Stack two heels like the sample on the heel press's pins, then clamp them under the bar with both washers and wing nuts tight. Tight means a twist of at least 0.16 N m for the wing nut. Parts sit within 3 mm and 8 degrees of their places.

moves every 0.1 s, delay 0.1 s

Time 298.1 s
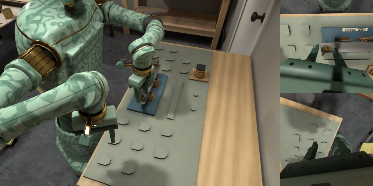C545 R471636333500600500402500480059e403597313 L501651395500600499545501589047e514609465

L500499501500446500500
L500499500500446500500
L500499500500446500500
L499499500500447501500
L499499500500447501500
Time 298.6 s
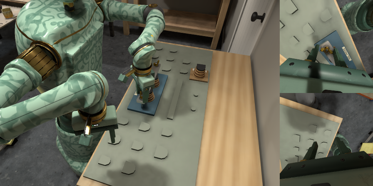C545 R471636333500600500402500480059e403597313 L501650395500600499448501586047e514597466

L500499500500446500500
L500499500500446500500
L499499501500446501500
L500499501500448501500
L500499501500458500500
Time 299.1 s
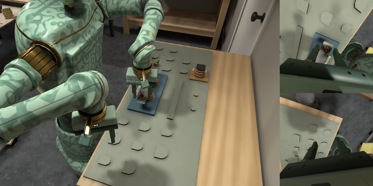C545 R471636333500600500402500480059e403597313 L501650394500600500400500503047e512586466

L499499501500470500500
L499500501500483500500
hold
hold
L499499500500501500462
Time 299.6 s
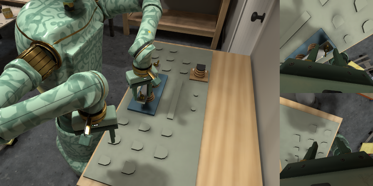C545 R471636333500600500402500480059e403597313 L501650394500600500406500465047e509581466

hold
hold
hold
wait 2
L500500500500511500500
L499500501500523500500
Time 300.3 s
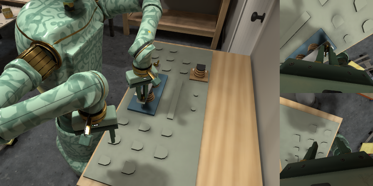C545 R471636333500600500402500480059e403597313 L501650394500600500406500465015e509581466

L499499501500536500500
L499499501500547500500
L499499500500552500500
L499499500499552500500
L499499500499552500500
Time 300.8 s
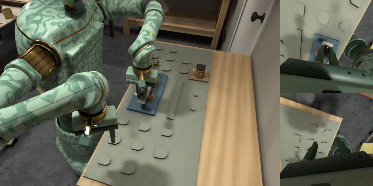C545 R471636333500600500402500480059e403597313 L501650395500600500406500534015e512589466

L500499501500552500500
L499499500500552500500
L499499500500552500500
L499500500499552499500
L499500500499552499500
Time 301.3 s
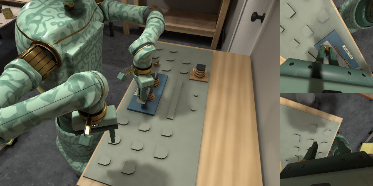C545 R471636333500600500402500480059e403597313 L501650395500600500474500597014e514600466

L499500501500552500500
L499500500500552500500
L499500500500552500500
L499500500499552500500
L499500500499552500500
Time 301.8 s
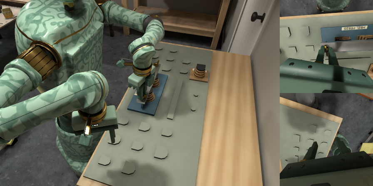C545 R471636333500600500402500480059e403597313 L501650396500600500557500582014e514610465

L500500500500550500500
L500500500500542500500e497510498
L500500501499530500500e500503501
L500500501499516500500e501499501
hold
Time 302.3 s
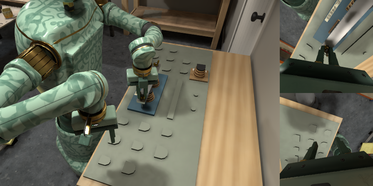C545 R471636333500600500402500480059e403597313 L502650396500600499600501505014e512616464

hold
hold
L500500501500500500533
hold
hold
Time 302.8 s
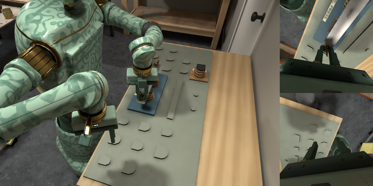C545 R471636333500600500402500480059e403597313 L502650396499600499600501500035e513616464

L499499500
L499499500500494500500
L499500500500484500500
L500500500500471500500
L499499500500458500500
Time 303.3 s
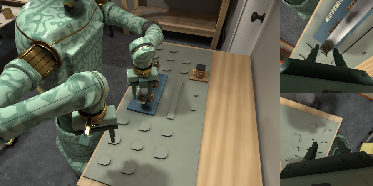C545 R471636333500600500402500480059e403597313 L502651396499600499599501511047e513615464

L499499501500450500500
L499499500500448500500
L500499500500448501500
L500499500500448501500e501484502
L500499501500448501500
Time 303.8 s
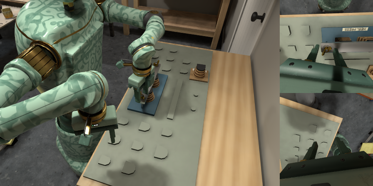C545 R471636333500600500402500480059e403597313 L501651395500600499546501589047e514604466

L500499501500448500500
L500499501500448500500
L499499500500448500500
L500499500500448501500
L500499500500449501500
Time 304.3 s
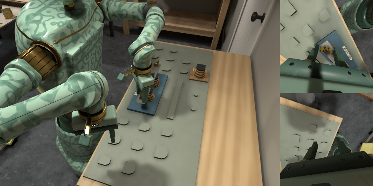C545 R471636333500600500402500480059e403597313 L501651395500600499452501588047e514594467

L500499500500449500500
L499499501500448500500
L499499501500448501500
L499499501500448501500
L500499500500454500500
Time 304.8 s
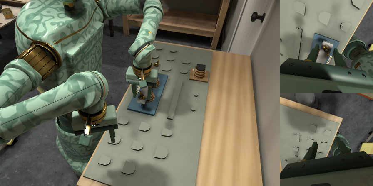C545 R471636333500600500402500480059e403597313 L501650395500600499401500511047e511584466

L500499500500464500500
L499499500500477500500
L499500501500490500500
hold
hold
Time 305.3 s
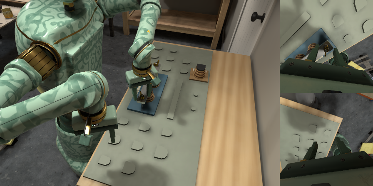C545 R471636333500600500402500480059e403597313 L501651395500600500407500464047e508578465

L500499500500501500461
hold
hold
hold
hold
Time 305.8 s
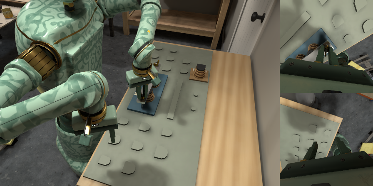C545 R471636333500600500402500480059e403597313 L501650394500600500406500465015e508578465

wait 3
L500499501500508500500
L500499501500517500500
L500499501500527500500
L500499500500535500500e505511501
L500499500500539500500
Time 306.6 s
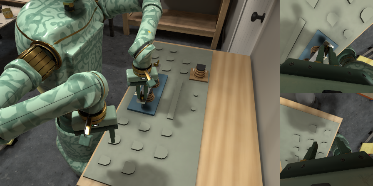C545 R471636333500600500402500480059e403597313 L501650394500600500400500495015e509581466

L500499500500539500500
L500499500500539500500
L500500500499539500500
L500500500499539500500
L500500500500539500500
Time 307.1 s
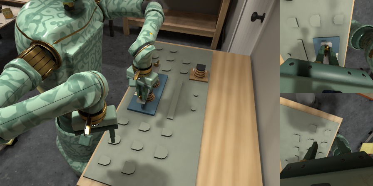C545 R471636333500600500402500480059e403597314 L501650395500600499422500563015e512589467

L500500500500538499500
L500500500499538499500
L500500500499539500500
L500500500500539500500
L500500500500539499500
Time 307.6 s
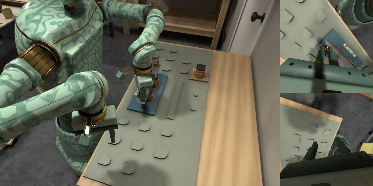C545 R471636333500600500402500480059e403597313 L501650395500600499476501597015e514597467

L500500500499539499500
L500500500499539500500
L500500500500539500500
L499500500500539500500
L499500501500539500500
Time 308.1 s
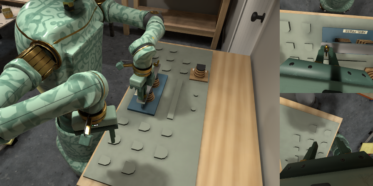C545 R471636333500600500402500480059e403597313 L501650395500600500553500585014e514605466

L499499501499539500500
L499499501499539500500
L499500501500539500500
L499500501500538499500
L499500501500531500500
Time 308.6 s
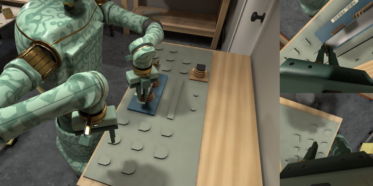C545 R471636333500600500402500480059e403597313 L502650395500600499596501528014e513612465

L500500501500522500500
L500500501500512500500
hold
hold
L500500501500500500533
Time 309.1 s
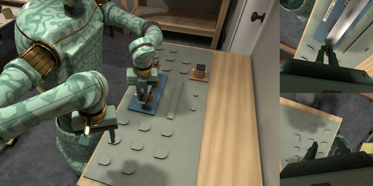C545 R471636333500600500402500480059e403597313 L502651395500600499600500501014e513615464

hold
hold
hold
L499499500500498500500
L499499500500489500500
L500499500500478500500
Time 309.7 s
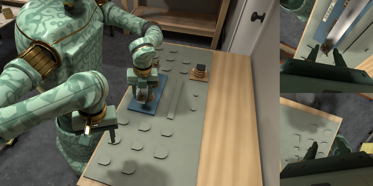C545 R471636333500600500402500480059e403597313 L502651396500600499600500502047e513615464

L500499501500464500500
L499499501500453500500e503486503
L499499501500449500500
L499500500500449501500
L500499500500448501500
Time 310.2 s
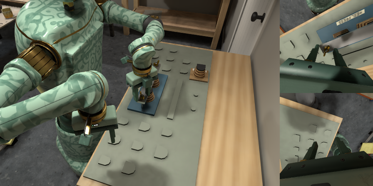C545 R471636333500600500402500480059e403597313 L501651396500600499576500565047e514609465

L500499501500448500500
L500499501500448500500
L499499500500448500500
L500499500500449501500
L500499500500449501500
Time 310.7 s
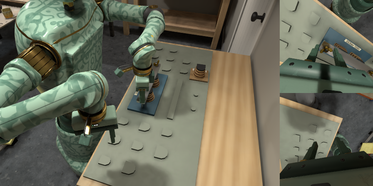C545 R471636333500600500402500480059e403597313 L501651395500600499490501599047e514598467

L500499501500448500500
L499498501500448500500
L499498500500449500500
L499499500500449501500
L500499500500448501500
